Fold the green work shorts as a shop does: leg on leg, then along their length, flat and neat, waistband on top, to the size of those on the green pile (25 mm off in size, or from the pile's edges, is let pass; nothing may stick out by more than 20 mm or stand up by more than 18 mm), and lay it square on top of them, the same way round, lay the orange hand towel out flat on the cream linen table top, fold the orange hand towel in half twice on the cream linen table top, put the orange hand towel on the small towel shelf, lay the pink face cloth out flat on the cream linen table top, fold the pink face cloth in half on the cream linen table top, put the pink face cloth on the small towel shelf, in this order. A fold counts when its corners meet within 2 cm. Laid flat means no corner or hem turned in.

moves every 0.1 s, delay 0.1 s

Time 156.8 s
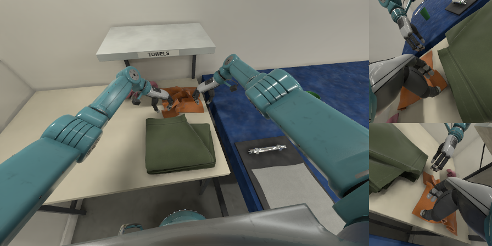C552 R527616376499600499400499507037t515521624i521573625m504573625e555549311 L475617365500600500407500463037t515479624i521428625m504427625e436565290 E492552

R500497497500500501500
R501497494
R502497492
R503496491500500500500
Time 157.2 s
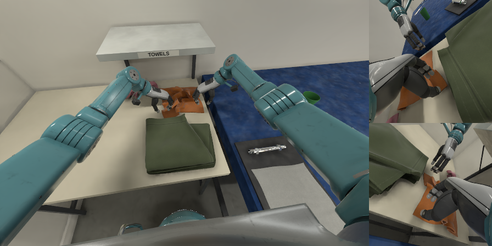C552 R527615375499600499400499507037t515521624i521573625m504573625e564558309 L476617365500600500407500463037t515479624i521428625m504427625e436565290 E492552

R503496490500500499500
R503497491
R502498493
R501499496500500500500
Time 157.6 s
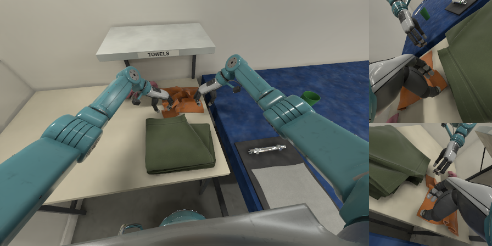C552 R528614371500600500400500507037t515521624i521573625m504573625e572565306 L475617365500600500407500463037t515479624i521428625m504427625e436565290 E492552

hold
hold
hold
R500500499 L500500499 B501500500
R500500496 L501500496 B503500500
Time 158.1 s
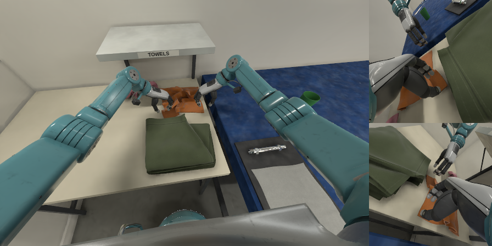C552 R528614370500600500400500507037t515521624i521573625m504573625e573566305 L475617365500600500407500463037t515479624i521428625m504427625e436565290 E492552

R501500493 L501500493 B506500500
R502500491 L501500491 B509500500
R502500489 L501500489 B512500500
R501501487 L502501487 B513500500
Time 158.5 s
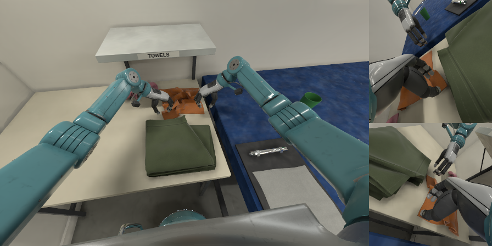C552 R529613367500600500400500507037t515521624i521573625m504573625e576568302 L476617361500600500407500463037t515479624i521428625m504427625e433569288 E492552

R502500487e510512490 L502501486 B514500500
R502500486 L502500486 B514500500
R502501487 L502500487 B513500500
R502500488 L502501488 B512500500
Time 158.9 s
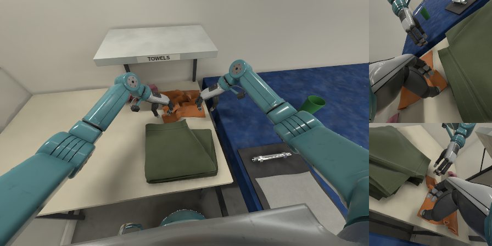C552 R529613361500600500400500507037t515521624i521573625m504573625e581573298 L477617355500600500407500463037t515479624i521428625m504427625e428574283 E492552

R502499489 L501500490 B510500500
R501500492 L501500492 B507500500
R500500495 L501499495 B505500500
L500500497
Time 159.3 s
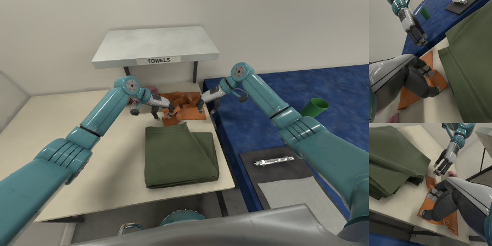C552 R530613357500600500400500507037t515521624i521573625m504573625e585575296 L477617352500600500407500463037t515479624i521428625m504427625e426577281 E492552

hold
hold
hold
hold
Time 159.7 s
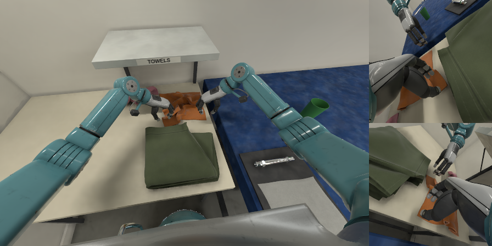C552 R530613357500600500400500507037t515521624i521573625m504573625e585575296 L477617351500600500407500463037t515479624i521428625m504427625e425578281 E492552

R499503503 L502502502
R497506506 L504505503
R495510509 L506508504
R494513511 L507511505
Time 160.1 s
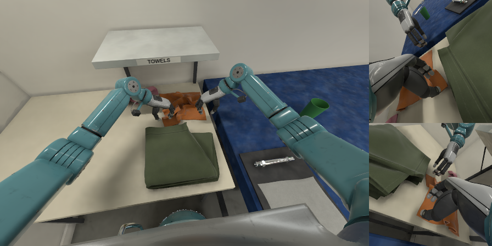C552 R529615358500600500400500507037t515521624i521573625m504573625e584575297 L478618352500600500407500463037t515479624i521428625m504427625e426578281 E492552

R494516512 L507513506
R494518511 L507515505
R495520509 L506515504
R497520507 L504516502
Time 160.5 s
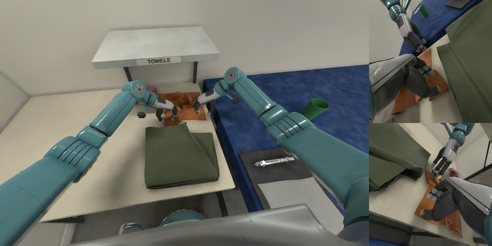C552 R527622363500600499400500507037t515521624i521573625m504573625e577574299 L481625354500600499407500463037t515479624i521428625m504427625e431577283 E492552

R497520504501500500500 L503516501
R498518503 L501515500
R499515502 L501512500
R499511501 L500509500
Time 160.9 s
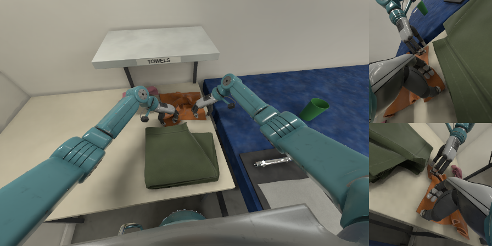C552 R526630365500600500400500506037t515521624i521573625m504573625e572575300 L482631355500600500407500463037t515479624i521428625m504427625e434578283 E492552

R500506500
hold
Ri500501500 L500503500i500499501
Lt499500501
Rt500502500i500498500m500498500 Lt500498500i500501500m500502500
Rt500504500i500496500m500496500 Lt500495500i500504500m500504500
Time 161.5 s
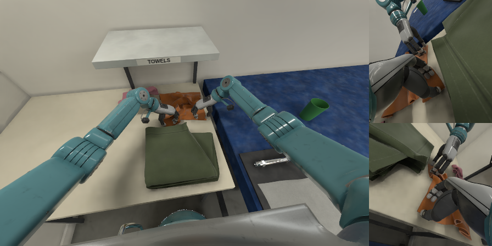C552 R525632365499600500400499506036t515521624i521572625m504572625e571575301 L483632355500600500407501463037t515480624i521428626m504428625e435578283 E492552

Lt500499500i500501500m500499501
Rt500504500 Lt501484497i499510498m500504499
Rt501513497i500491498m500496499 Lt502471491i499519494m500509497
Rt502525492i499483495m500492497 Lt503466487i499522492m500511496
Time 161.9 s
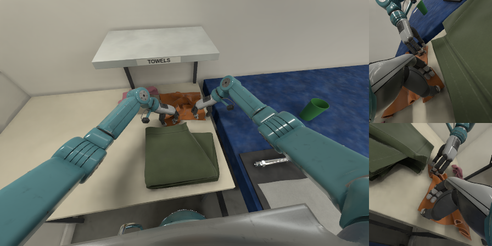C552 R525632365499600501400499506029t515524624i521569625m504569625e571575301 L483632355500600500407501464025t516472624i521434625m504430625e435578283 E492552

Rt503528490i499480494m500490497 Lt502480493i500513496m500509498
Rt502516494i499488496 Lt501493498i500505499m500504500
Rt502518492i500486495m500492498 Lt502485494i500511497m500505500
Li499512496m500506499
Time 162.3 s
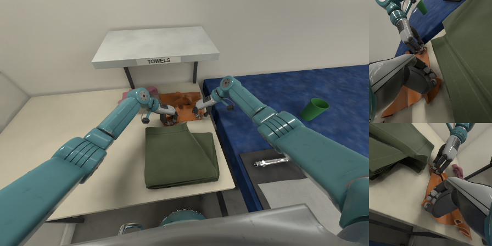C552 R526632365500600500400500506002t516542620i520558622m504560622e571575300 L483632355500600500407500463003t517458620i521443622m504439623e435578283 E492552

Rt502516494i500487496m500496500 Lt501487495i499511497
Rt501512496i499488497 Lt500492497i500508498m500503499
Rt500507498i499491498m500499501 Lt500496499i500505499m501501500
Rt499503500i499493499 Lt500499501i500503500m501500501
Rt499501501i499495499m500501502 Lt499501501i500502500
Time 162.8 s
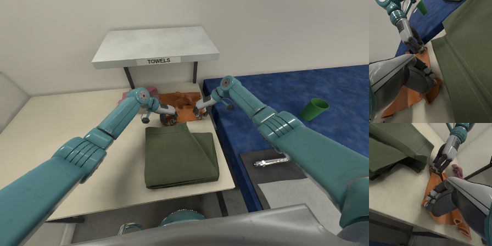C552 R526632365500600500400500507000t517542621i521557624m504556622e571575300 L483632355500600500407500464002t517459621i521443623m504441623e435578283 E492552

Rt499500500i499496499 Lm500500501
Rt500507498i499492497m500498500 Lt500492498i500507498m500503500
Rt500507498 Lt501486495i500511496m500505498
Ri500493498
Rt500506499 Lt500488495m500505498
Rt500505499 Lt500490496i499509497m500504499
Rt500504499i500494498m500499500 Lt500491497i499508497
Rt500505499i500493498m500498500 Lt500489496i499509497
Rt501516493i499486494m501494498 Lt502477490i498517493m500508497
Rt503528485i499477489m501490495 Lt503470483i498522489m500511495
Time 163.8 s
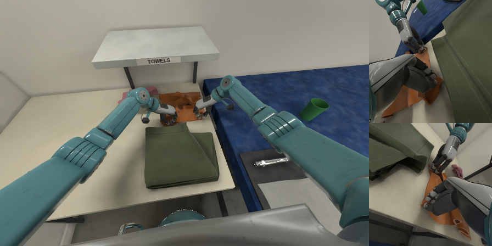C552 R526632365500600500400500506000t516541623i521557625m504556624e571575301 L483632355500600500407500464001t517459622i521444624m504442624e435578283 E492552

Rt504531483i498475488m501489495 Lt504469483i499523489m501512495
Li500524488
Rt504531483i499475488 Lt504468482m501511495
Rt504532482i498474487m500489494 Li499525488m500512494
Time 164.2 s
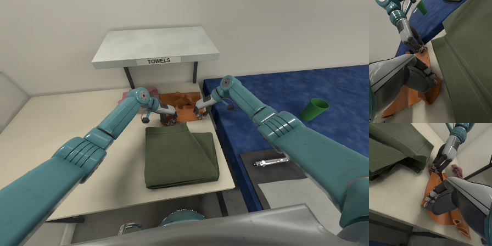C552 R525632365500600500400500507000t517542622i522556625m505554624e571575300 L483632355501600500407501464000t517459622i521444625m505443624e435578283 E492552

Li498525488
Rm500489494
hold
Lt504467481i498525487
hold
R501499498501501499500m502489495 L499498501501500501500
R501493496504501499500 L498492502504501502500
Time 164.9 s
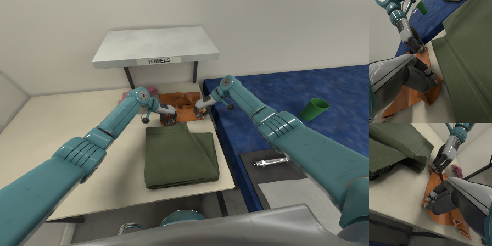C552 R525632365500600500400500507000t516542623i521556625m503553624e571575301 L483632355500600500407500464000t517459623i521445625m504444624e435578283 E492552

R500484493507502499500 L498483503507502503500
R500475491509503500500i498473487m500489494 L499475502509502503500
R499469491511503500500 L498470502510501504500
R498467493512502499500t504533481 L498467500511501504500
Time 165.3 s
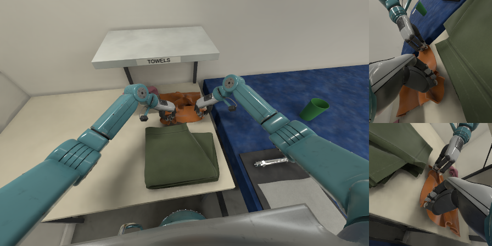C552 R526624362501599512401500510000t516542623i521555626m504553624e579579295 L482624356496599511406500466000t517459623i521445625m504445624e431579281 E492552

R497465494512502499500t504534481m501489494 L497465498511501504500
R497465495512501499500i497473486 L496465496511500504500
R497465496512501499500 L496465496511499504500
R497465497511501499500t504535481m503490495 L496465496511499504500
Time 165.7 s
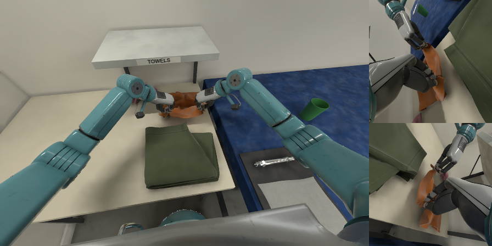C552 R525609361504595530401500513000t517542623i522555626m502551624e588579292 L480609356490596528406500466000t517459623i521445625m504445624e424579280 E492552

R496465497509500499500 L495465497509499504500
R496465498508500499500 L495465497507499503500t503467482m500506498
R496465498507501499500t503535480m500489494 L495465498506500502500i498526487
R496465498505501499500 L496465498505500502500
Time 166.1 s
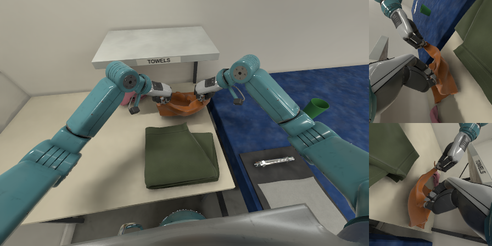C552 R523593360506590542401500514000t517542623i522555626m506552625e591576292 L478593355485591540406500465000t516457622i521444625m504454620e419577280 E492552

R495464498504500499500 L495464498504500502500t504468482i498528486m500503499
R495465498504500499500 L495465499504499502500
R495465498505500499500 L495465499505499502500
R496465499505500499500 L496465498505500502500i498529485m501503498
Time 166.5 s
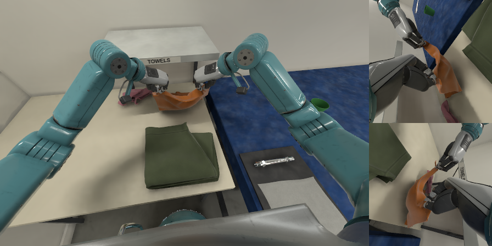C552 R521578359507587548401500514000t517542623i522555626m504552625e590571297 L476578354482587546407500464000t515455622i521443626m504454621e417571283 E492552

R496467499504501500500 L496467498504500502500
R496470499504501500500 L496470499503500501500
R496476499503500500500 L497476499503500501500t505474484i497524487m500504498
R497482499503500500500 L498483499
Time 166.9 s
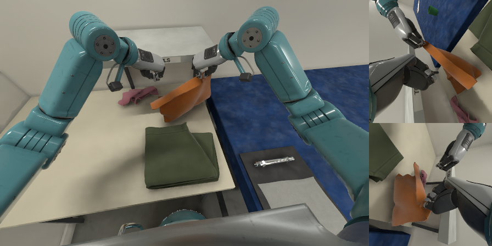C552 R519564359508584554401500515000t517542623i522555626m504552625e588565301 L474564354481584551407500464000t515450620i522448625m505453621e416565286 E492552

R499490499 L499490500
hold
hold
hold
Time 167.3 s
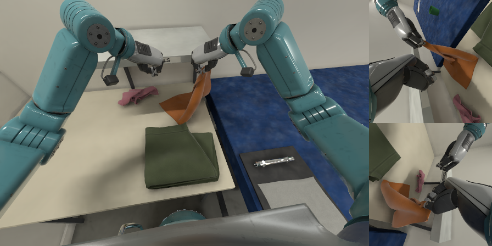C552 R519561359508583555401500515000t517542623i522555626m504552625e587563302 L473560354480583552407500464000t514449620i522449625m504453621e416562287 E492552

hold
hold
L501501500
hold
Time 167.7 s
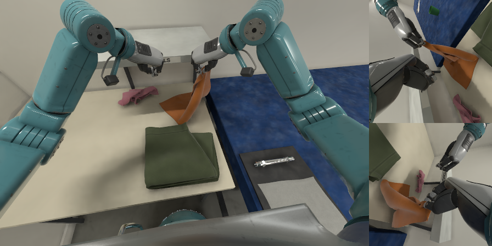C552 R519561359508583555401500515000t517542623i522555626m504552625e587563302 L473561354480583552407500464000t514449620i522449625m504453621e416562287 E492552

hold
hold
hold
hold
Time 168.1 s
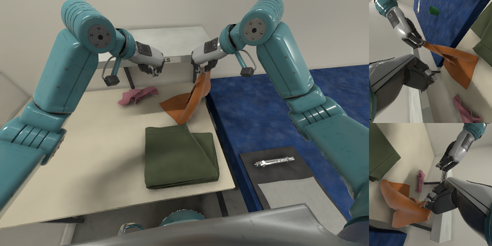C552 R519561359508583555401500515000t517542623i522555626m504552625e587563302 L474561354480583552407500464000t514449620i522449625m504453621e416562287 E492552

hold
hold
hold
hold
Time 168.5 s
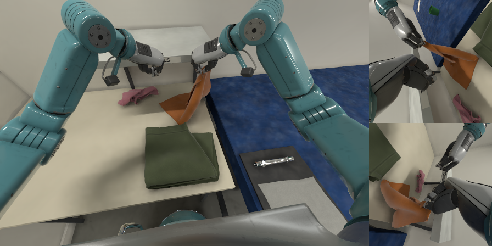C552 R519561359508583555401500515000t517542623i522555626m504552625e587563302 L474561354480583552407500464000t514449620i522449625m504453621e416562287 E492552

hold
hold
hold
hold
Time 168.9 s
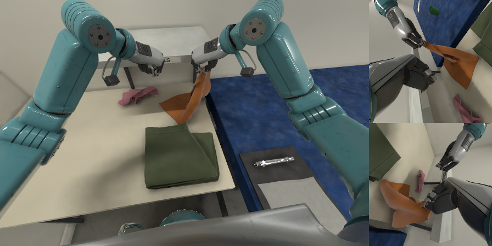C552 R519561359508583555401500515000t517542623i522555626m504552625e587563302 L474561354480583552407500464000t514449620i522449625m504453621e416562287 E492552

hold
hold
hold
hold
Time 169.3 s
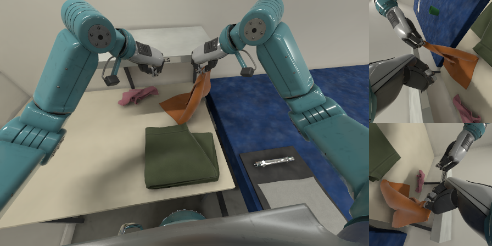C552 R519561359508583555401500515000t517542623i522555626m504552625e587563302 L474561354480583552407500464000t514449620i522449625m504453621e416562287 E492552

hold
hold
hold
hold
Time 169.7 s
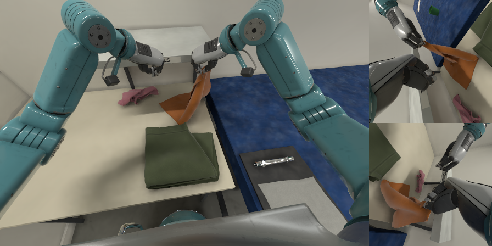C552 R519561359508583555401500515000t517542623i522555626m504552625e587563302 L474561354480583552407500464000t514449620i522449625m504453621e416562287 E492552

hold
hold
hold
hold
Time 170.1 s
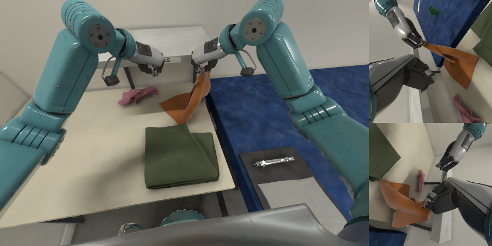C552 R519561359508583555401500515000t517542623i522555626m504552625e587563302 L474561354480583552407500464000t514449620i522449625m504453621e416562287 E492552

hold
hold
hold
R498495500501500499500 L497500498500499498500t505476486i496523488
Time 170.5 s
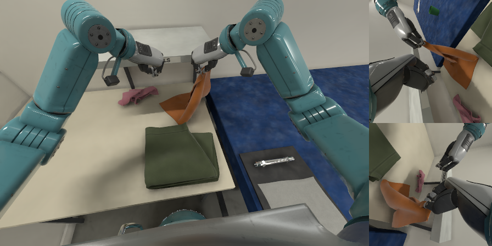C552 R519561359508583555401500515000t517542623i522555626m504552625e587563302 L474561354480583552407500464000t514449620i522449625m504453621e416562287 E492552

R496488500 L494500496499498496500t504488493i498512494m501496501
R494481500502501499500 L490501493497497493500t501518504i499488501m500477505
R493478499503502500500 L487502491496497491500t500543505i501468501m499462505
R490474499504502500500 L485502489495496490500t500541505i500471501m499463504
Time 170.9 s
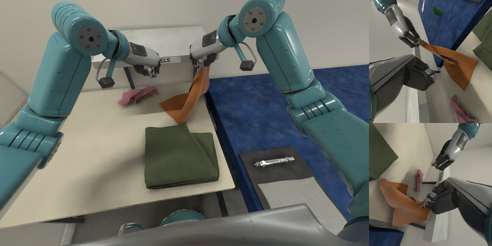C552 R517555359510582557401500516000t517542623i522555626m504552625e585560304 L471561352485586549408506461000t515455621i523443625m504442624e414564285 E492552

R488471499504502499500 L484503487495496488500t500532501i499474500m501479500
R487471499504502499500 L485503487495496488500m501491499
R486473498504502499500 L485504488495495488500
R485474498504502499500 L487504488495495488500
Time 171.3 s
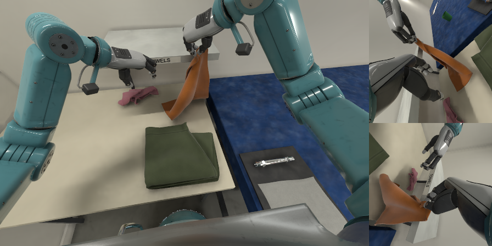C552 R512543359512578561402500519000t517542623i522555626m504552625e580553308 L465562346497591542413518455067t515494625i522412626m504412625e409569280 E492552

R484475497503501499500i497472486 L488504487496494488500
R482475497503501500500 L488504487498494488500
R481476497503501500500 L489504487499494489500
R479476497503501500500 L489505487499493489500
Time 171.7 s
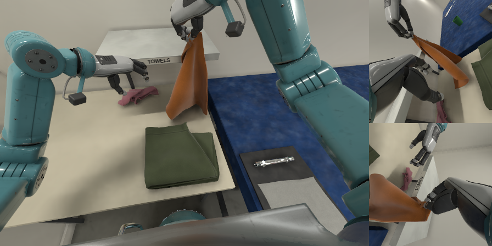C552 R505532358514575564402500521000t517542624i521555626m504551625e572545311 L460564341510592538421531447069t515495624i522411626m504411625e404576272 E492552

R478477497503501499500m501489493 L490505487498493488500
R477478496503501499500e480477502 L490506487498493488500
R476480496e485472501 L491505487499493489500
R476482496502501500500i498472485e490471499 L493505488499494490500
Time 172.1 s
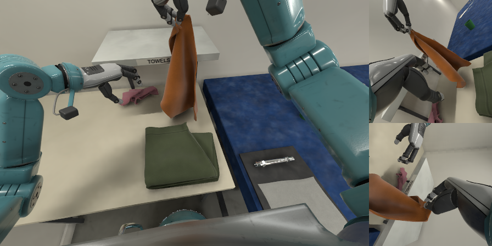C552 R496522357516573567403500523000t516542624i521555626m502551624e563536313 L456566335522590538434542438069t515495624i522411626m504411625e401583262 E492552

R478484496503501500500m503490494e490473498 L494505489499495491500
R483487497e489482498 L495504492499495493500
R488492498501500500500e491490498 L497504494499496495500
R494496499 L499502497500499497500
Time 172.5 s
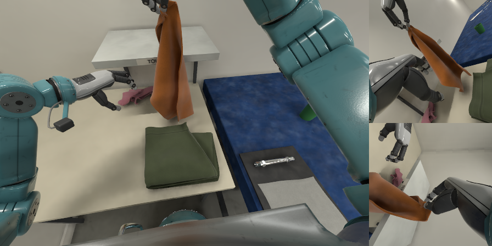C552 R487516355517571569403500524000t516542624i521555626m502550624e558525312 L454568331530587539445549433069t515495624i522411626m504411625e400588254 E492552

R498499499 L500500499
L500500500500500500500
hold
hold
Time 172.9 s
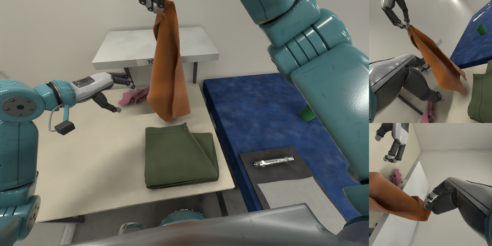C552 R486516355517571569403500524000t516542624i521555626m502550624e557524312 L454569330531587539446550432069t515495624i522411626m504411625e400590252 E492552

hold
hold
hold
B500504500
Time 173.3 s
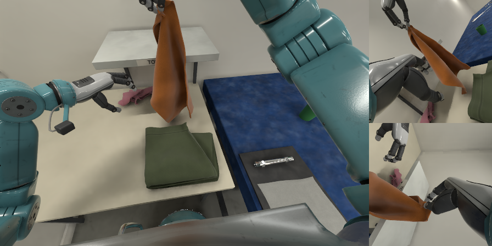C552 R486516355517571569403500524000t516542624i521555626m502550624e557524312 L454569330531587539446550432069t515495624i522411626m504411625e400590252 E492552

B499513500
B498523499
B497533499
B497542499
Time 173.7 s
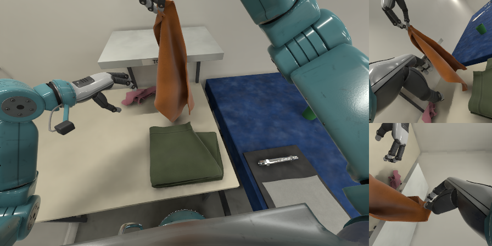C552 R486516355517571569403500524000t516542624i521555626m502551624e558524312 L454569330531587539446550432069t515495624i522411626m504411625e402590252 E492552

B496550498
R498500500 B496556498
B496561498
B495564498
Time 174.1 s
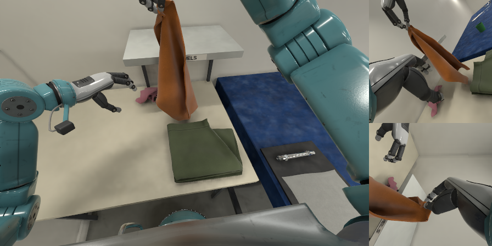C552 R486516355517571569403500524000t516542624i521555626m502551624e560524313 L454569330531587539446550432069t515495624i522411626m504411625e403590253 E492552

B495565498
B495565498
B495563498
B496559498
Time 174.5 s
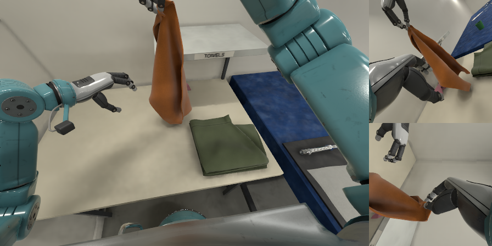C552 R486516355517571569403500524000t516542624i521555626m502551624e560524313 L454569330531587539446550432069t515495624i522411626m504411625e404590253 E492552

L501500500 B496553498
B496547498
B497539498
B498530499
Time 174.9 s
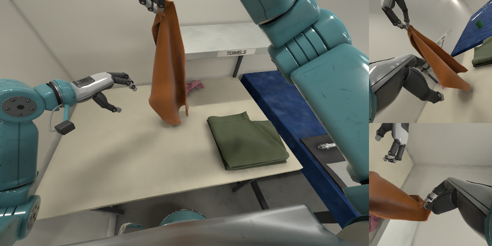C552 R486516355517571569403500524000t516542624i521555626m502551624e559524313 L454569330531587539446550432069t515495624i522411626m504411625e403590252 E492552

B499520500
B499510500
hold
hold
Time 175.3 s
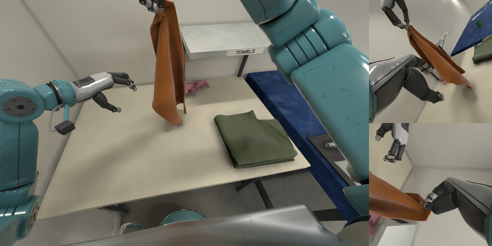C552 R486516355517571569403500524000t516542624i521555626m502551624e557524312 L454569330531587539446550432069t515495624i522411626m504411625e401590252 E492552

hold
hold
hold
hold
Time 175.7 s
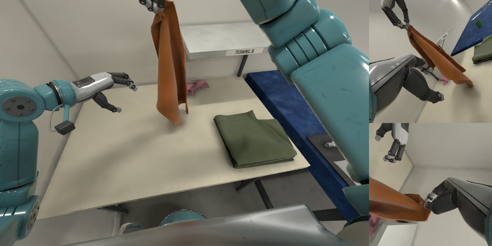C552 R486516355517571569403500524000t516542624i521555626m502551624e557524312 L454569330531587539446550432069t515495624i522411626m504411625e400590252 E492552

hold
hold
hold
hold
